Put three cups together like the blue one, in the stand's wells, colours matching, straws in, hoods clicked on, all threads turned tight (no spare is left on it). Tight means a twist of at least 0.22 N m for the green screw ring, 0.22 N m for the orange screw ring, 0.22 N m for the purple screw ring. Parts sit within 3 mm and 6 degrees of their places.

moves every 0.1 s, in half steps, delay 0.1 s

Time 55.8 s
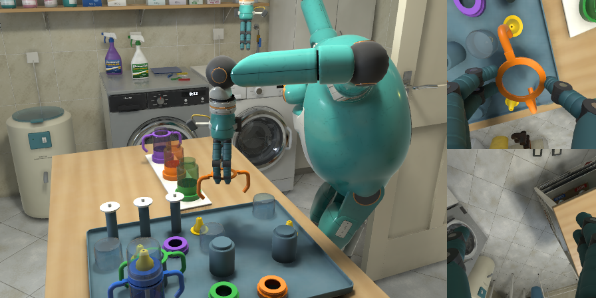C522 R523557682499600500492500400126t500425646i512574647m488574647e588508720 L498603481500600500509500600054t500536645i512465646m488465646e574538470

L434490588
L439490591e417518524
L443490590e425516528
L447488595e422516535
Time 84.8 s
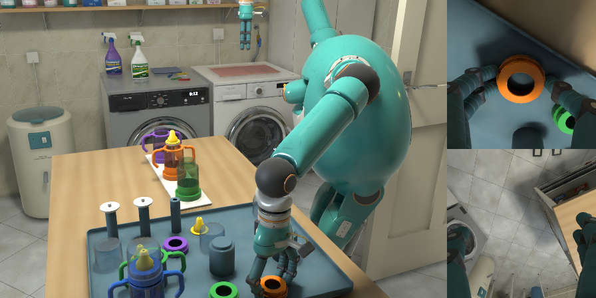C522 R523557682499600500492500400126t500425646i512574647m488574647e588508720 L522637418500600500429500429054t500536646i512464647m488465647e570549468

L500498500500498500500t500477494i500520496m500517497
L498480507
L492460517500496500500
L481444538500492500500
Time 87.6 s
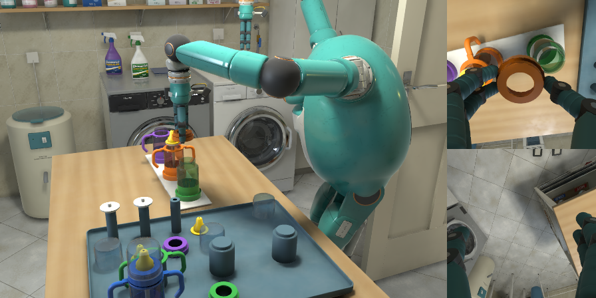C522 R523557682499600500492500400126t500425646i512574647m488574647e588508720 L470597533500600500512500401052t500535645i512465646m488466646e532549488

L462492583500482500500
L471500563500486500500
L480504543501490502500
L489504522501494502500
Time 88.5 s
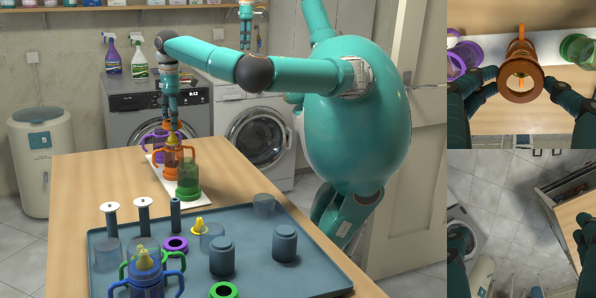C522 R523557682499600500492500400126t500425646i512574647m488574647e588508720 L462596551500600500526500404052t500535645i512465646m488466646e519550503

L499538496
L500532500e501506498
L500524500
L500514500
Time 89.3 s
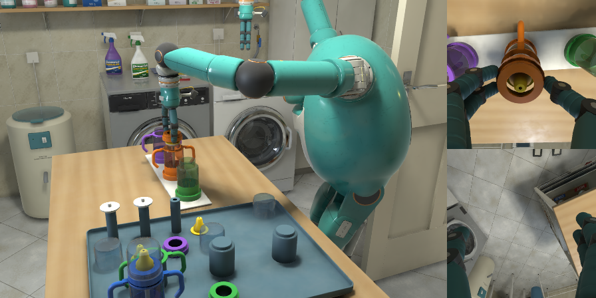C522 R523557682499600500492500400126t500425646i512574647m488574647e588508720 L462605551500600500526500403052t500535645i512465646m488466646e520553502

L502502499
L502506499
L500506500
L500506500
L500506500
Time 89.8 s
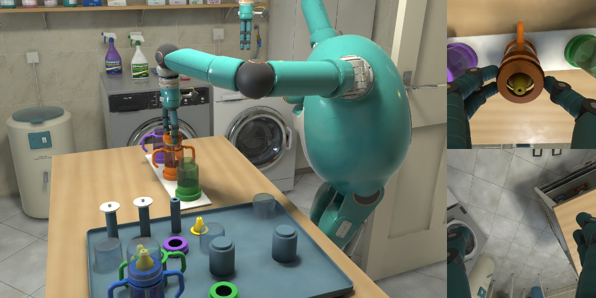C522 R523557682499600500492500400126t500425646i512574647m488574647e588508720 L462606550500600500526500403052t500535645i512465646m488466646e520554502

L500506500
L500506500
L500506500
L500506500
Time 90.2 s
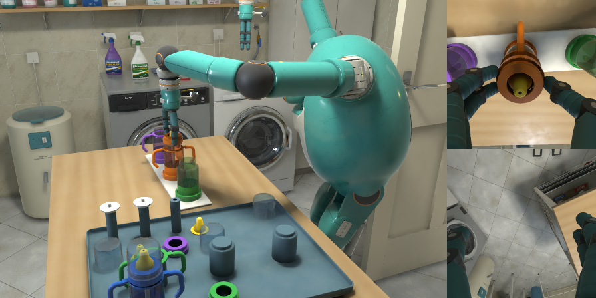C522 R523557682499600500492500400126t500425646i512574647m488574647e588508720 L462607551500600500526500403052t500535645i512465646m488466646e520554502

L500506500
L500506500
L500506500
hold
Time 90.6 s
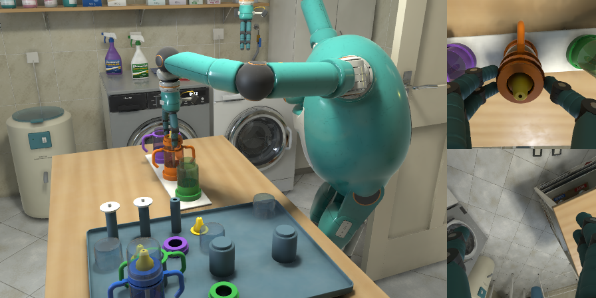C522 R523557682499600500492500400126t500425646i512574647m488574647e588508720 L462609551500600500526500403052t500535645i512465646m488466646e520555502

hold
hold
L500502500
L500504500
L500506500
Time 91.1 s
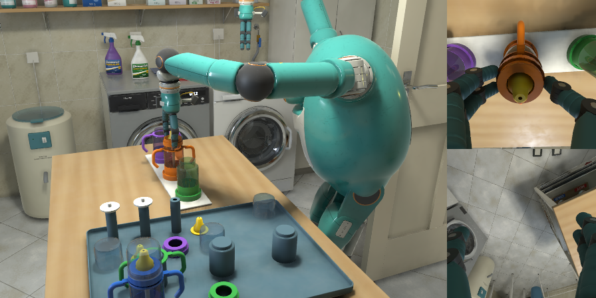C522 R523557682499600500492500400126t500425646i512574647m488574647e588508720 L462609551500600500526500403052t500535645i512465646m488466646e520555502

L500506500
L500508500500514500500
L500508500499538498500
L500506500499562498500
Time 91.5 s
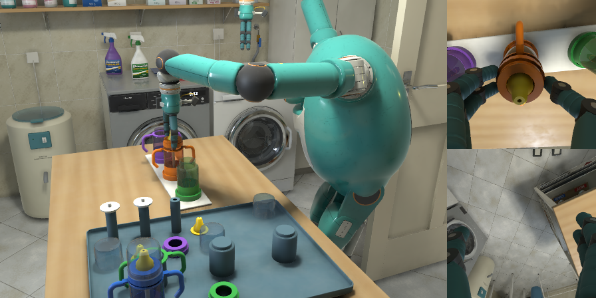C522 R524557682499600500492500400126t500425646i512574647m488574647e588508720 L462610551500600500514500401052t500535645i512465646m488466646e520556502

L498506501499580498500
L498506501499590498500
L501506502500592500500
L501506502500590500500
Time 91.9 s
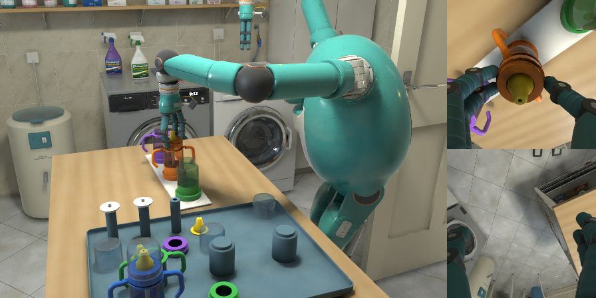C522 R523557682499600500492500400126t500425646i512574647m488574647e588508720 L462610551500600500460500408052t500535645i512465646m488466646e519556502

L501506502499590498500
L501506502499592498500
L501506502500592500500
L501506502500592500500
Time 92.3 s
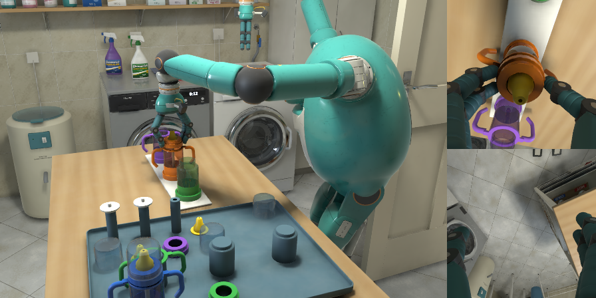C522 R523557682499600500492500400126t500425646i512574647m488574647e588508720 L462610551500600500412500453052t500535645i512465646m488466646e519557502

L502506499499592498500
L502506499499592498500
L501506502500592500500
L502506501500590500500
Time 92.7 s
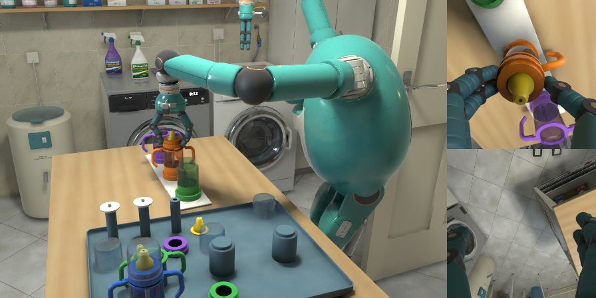C522 R523557682499600500492500400126t500425646i512574647m488574647e588508720 L462610551500600500402500519052t500535645i512465646m488466646e519557502

L502504501501592498500
L502504499501592498500
L502506499500592500500
L502506501500592500500
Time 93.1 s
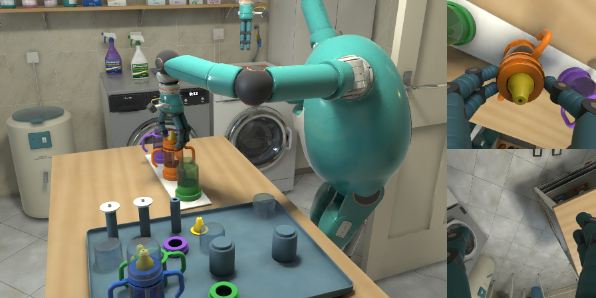C522 R523557682499600500492500400126t500425646i512574647m488574647e588508720 L462610551500600500435500576052t500535645i512465646m488466646e519558502

L502506501499592498500
L502506499501592498500
L502506499501590498500
L502506499502592499500
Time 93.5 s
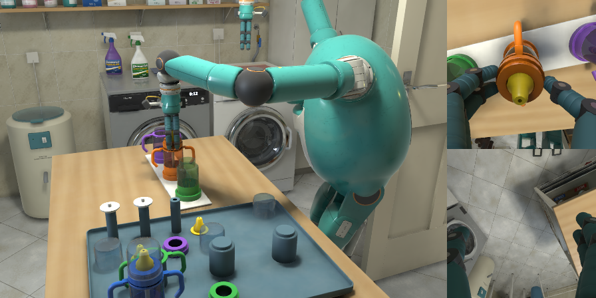C522 R523557682499600500492500400126t500425646i512574647m488574647e588508720 L462610551500600500498500600052t500534645i512465646m488466646e519558502

L502506499502592499500
L502506499499590498500
L502506499499592498500
L502506499501592498500
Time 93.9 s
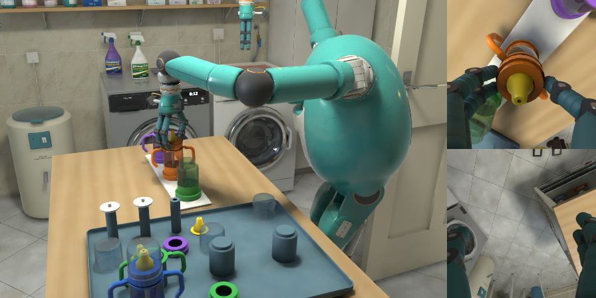C522 R523557682499600500492500400126t500425646i512574647m488574647e588508720 L463611551499600500568501574052t500534645i512465646m488466646e519559502

L502506499501592498500
L502506499501592498500
L502506499499592498500
L501506498499592498500
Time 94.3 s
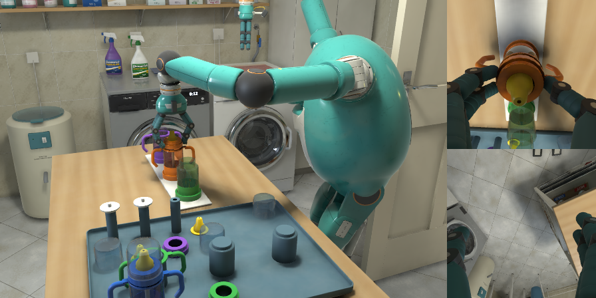C522 R523557682499600500492500400126t500425646i512574647m488574647e588508720 L463611551499600500597501523052t500534645i512465646m488466646e519559502

L501506498501592498500
L502506499501584498500
L502506499499572498500
L502506499499550498500
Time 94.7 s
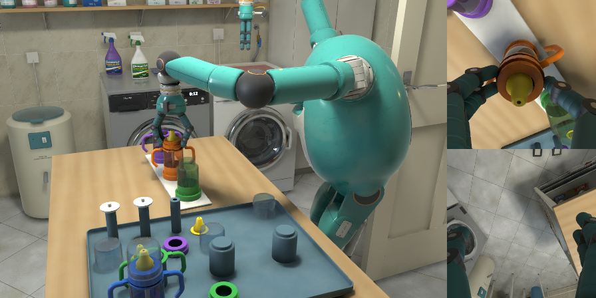C522 R523557682499600500492500400126t500425646i512574647m488574647e588508720 L462611551499600501592501461052t500534645i512465646m488466646e520560501

hold
L502506499499506498500
hold
Lt500479495i500519496m500516497
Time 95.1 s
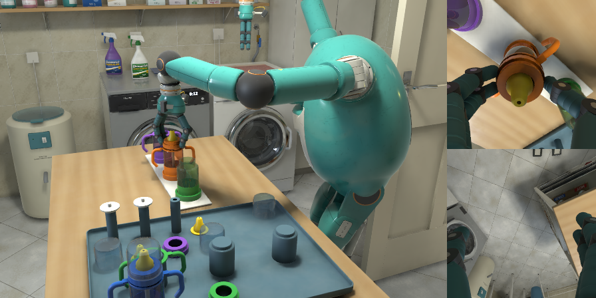C522 R523557682499600500492500400126t500425646i512574647m488574647e588508720 L462611551499600501585501447052t500535645i512465646m488466646e520560501

L500504500t500490498i500509499m500508499
L501498502t500501500i500500501m500500501
L501496502t500501500i500498500m500498500
Lt500502500i500497500m500497500
L500498500499484498500t500503500i500496500m500496500
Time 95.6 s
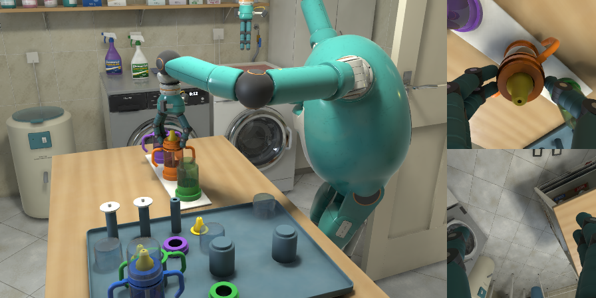C522 R523557682499600500492500400126t500425646i512574647m488574647e588508720 L462610551499600500585501447056t500537645i512463647m488464647e519560502

L500500500500460500500t500506500i500495500m500494500
L500500500500434500500m500496500
L500500500498412501500t500503500i500498500
L501500502498402501500
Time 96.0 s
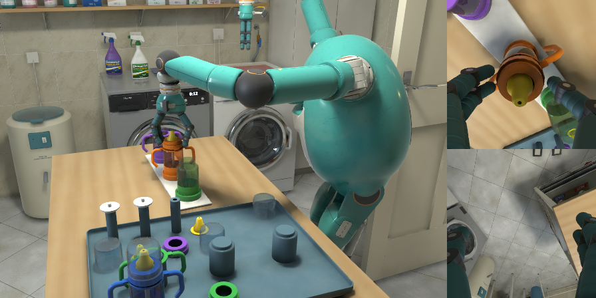C522 R523557682499600500492500400126t500425646i512574647m488574647e588508720 L462610551500600500598500481066t500542645i512459647m488459647e519559502

L501502502500400500500
L500502500501400502500
L498500501499398502500
L498500501500398500500
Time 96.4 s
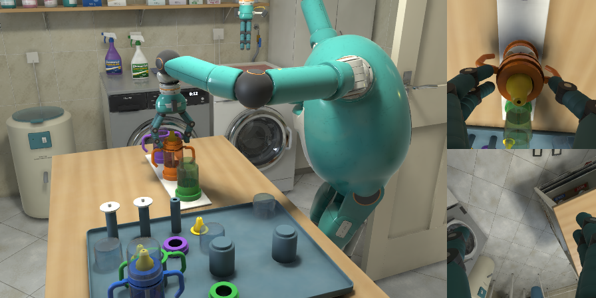C522 R523557682499600500492500400126t500425646i512574647m488574647e588508720 L462610551500600500589500545067t500542645i512458647m488459647e519560502

L499500502500398500500
L500502500500400500500
L500500500499400502500
L500500500499400502500
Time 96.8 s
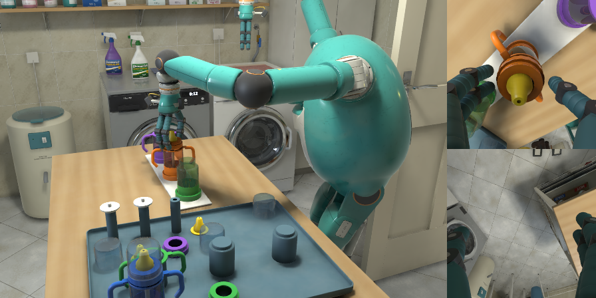C522 R523557682499600500492500400126t500425646i512574647m488574647e588508720 L462610551500600500533500594067t500542645i512458647m488459647e519560502

L500500500500400500500e500492500
L498502501500398500500
L498500501500398500500
L500500500500398500500
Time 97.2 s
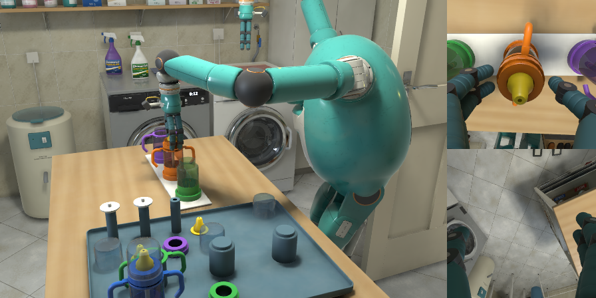C522 R523557682499600500492500400126t500425646i512574647m488574647e588508720 L462610551500600500459500591067t500542645i512458647m488459647e519559502

L499500498498398501500
L499502498498398501500
L500502500501400502500
L500500500501400502500
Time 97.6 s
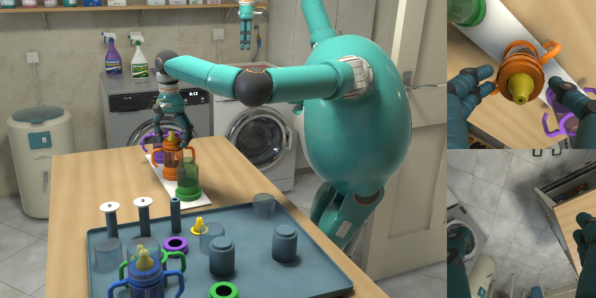C522 R523557682499600500492500400126t500425646i512574647m488574647e588508720 L462610551500600500407500537067t500542645i512458647m488459647e519559503

L499500498498398501500
L499500498498400501500
L502500499500400500500
L502500499500398500500
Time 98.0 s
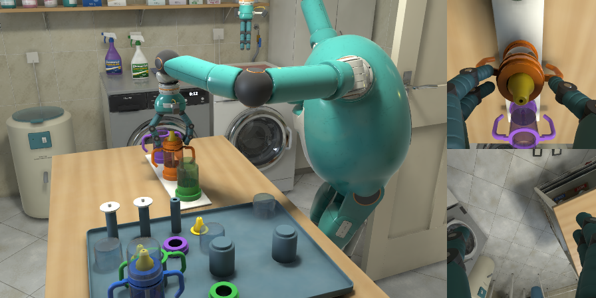C522 R523557682499600500492500400126t500425646i512574647m488574647e588508720 L462610551500600500407500464067t500542645i512458647m488459647e519559502

L502500499500398500500
L500500500501400502500
L500500500499400502500
L499502498498398501500
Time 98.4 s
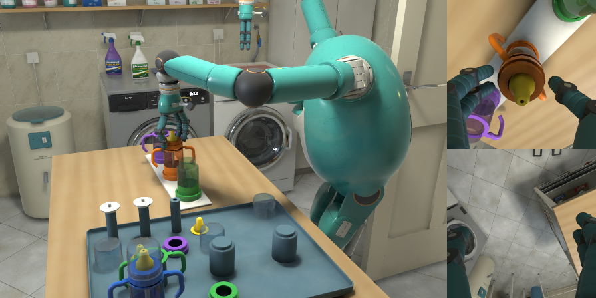C522 R523557682499600500492500400126t500425646i512574647m488574647e588508720 L462610551500600500458500409067t500542645i512458647m488459647e519559502

L500500500500398500500e500492500
L502500499500408500500
L502500499500426500500
L500500500500452500500
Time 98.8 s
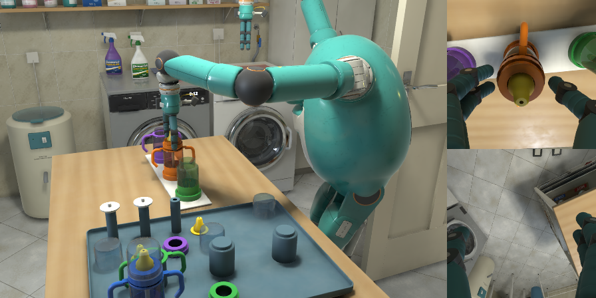C522 R523557682499600500492500400126t500425646i512574647m488574647e588508720 L462610551500600500529500404067t500542645i512458647m488459647e519558502

L500500500500480500500
hold
L500500500
Lt500499500i500501500m500501500
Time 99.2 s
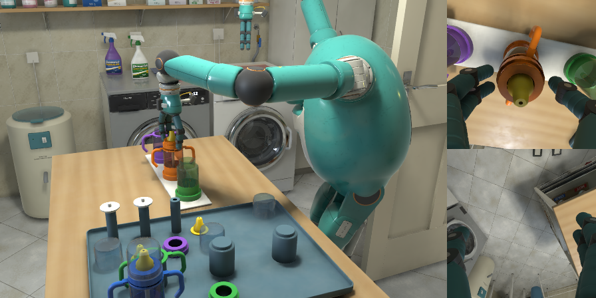C522 R523557682499600500492500400126t500425646i512574647m488574647e588508720 L462610551500600500550500413067t500542645i512459647m488459647e519558502

Lt500491500i500509500m500509500
Lt500488500i500512500m500512500
Lt500489500i500512500m500511500
Lt500492499i500505499m500506499
L500506500t500481495i500513497m500513497
L500512500t500470490i500521494m500522494
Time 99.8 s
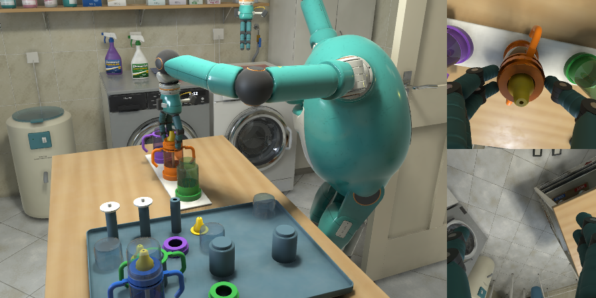C522 R523557682499600500492500400126t500425646i512574647m488574647e588508720 L462610551500600500549500413055t500537646i512465647m488465647e519558502

L500514500
L500516500t500469490i500524494m500525494
L500518500
L500518500t500470490
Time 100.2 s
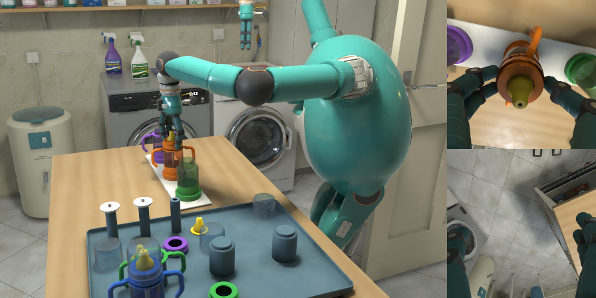C522 R524557682499600500492500400126t500425646i512574647m488574647e588508720 L462611551500600500550500413052t500535645i512466646m488465646e519558502

L500520500
hold
L499520498499518498500
L499520498499544498500
L499520498499566498500
L499518498499582498500
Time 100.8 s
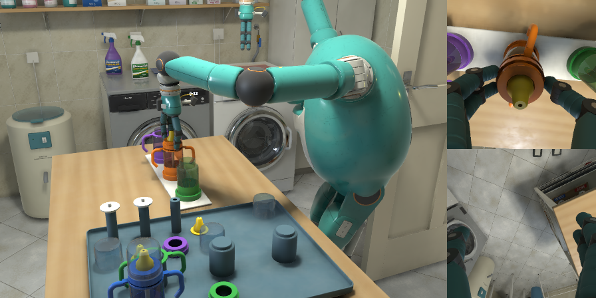C522 R524558682499600500492500400126t500425646i512574647m488574647e588508720 L462611551499600500530500405052t500535645i512466646m488465646e519559502

L500520500499590498500
L498520501499590498500
L498520501499590498500
L500520500499592498500
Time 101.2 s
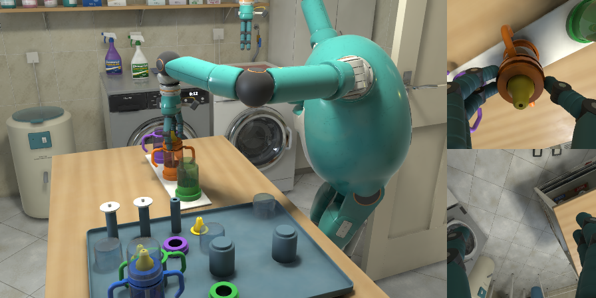C522 R524557682499600500492500400126t500425646i512574647m488574647e588508720 L462611551499600500474500403052t500535645i512466646m488465646e519559502

L500518500499592496500
L500520500499592496500
L500520500499590498500
L500520500499592498500
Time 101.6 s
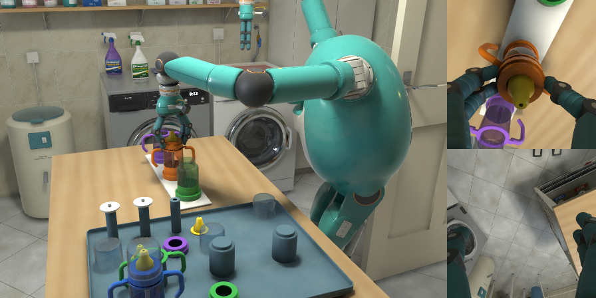C522 R524557682499600500492500400126t500425646i512574647m488574647e588508720 L462611551500600500420500441052t500535645i512466646m488465646e519559502

L500518500499592498500
L501520502499592498500
L501520502499592498500
L501520502499592498500
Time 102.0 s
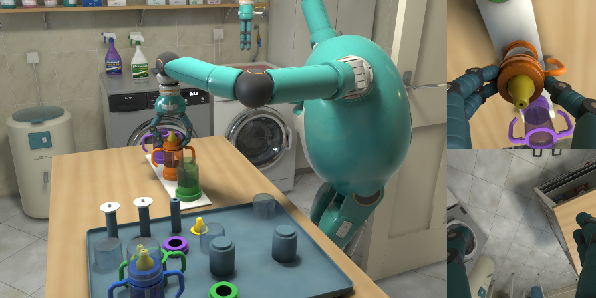C522 R524557682499600500492500400126t500425646i512574647m488574647e588508720 L462611551499600500400499504052t500534645i512466646m488465646e519560502

L500520500499592498500
L502522499499590498500
L502520501499592498500
L502520499499592498500
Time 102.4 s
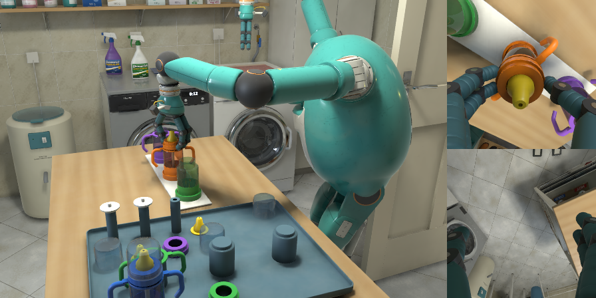C522 R524557682499600500492500400126t500425646i512574647m488574647e588508720 L462611551499600500424499565052t500534645i512466646m488465646e519560502

L502522499499592498500
L502522499499586498500
L502520499499576496500
L502520499499566496500
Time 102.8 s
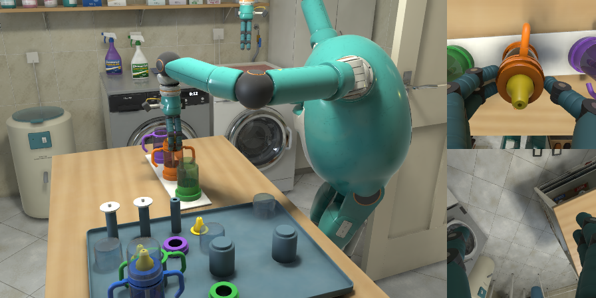C522 R524557682499600500492500400126t500425646i512574647m488574647e588508720 L462612551499600500481499598052t500534645i512466646m488465646e519560502

L502520499499560498500
L502520499499556498500
L501522498499556498500
L501522498499554498500
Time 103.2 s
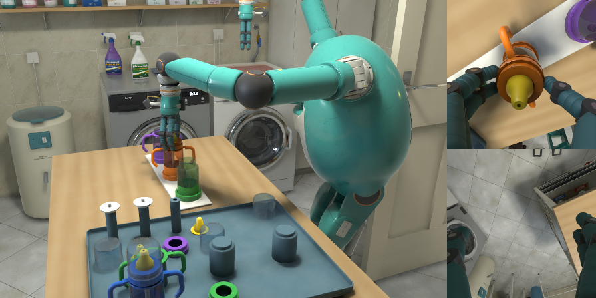C522 R524557682499600500492500400126t500425646i512574647m488574647e588508720 L462612551499600500531500595052t500534645i512466646m488465646e519560502

L501520498499554498500
L501520498499556496500
L501522498499556496500
L502522499499550498500
